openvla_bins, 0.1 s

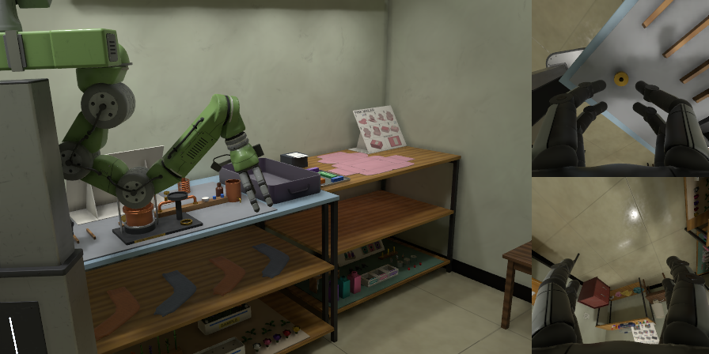R -15 52 1281, 37 89 27, -9 -26 96, 126, tips 18 -74 147, 18 74 147, -18 74 147, -18 -74 147. L -705 220 1605, 4 97 26, 17 -26 95, 40, tips 18 28 147, 18 -28 147, -18 -28 147, -18 28 147. Base. Camera 1454, -4 -96 -26

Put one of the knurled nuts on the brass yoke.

128 128 128 128 128 128 255 128 128 128 128 128 128 128 128 128 128 128 128 128 128 128 128 128 128 82 128 128 128 128 128 128 128 128 128 128 128 128 128 128 128
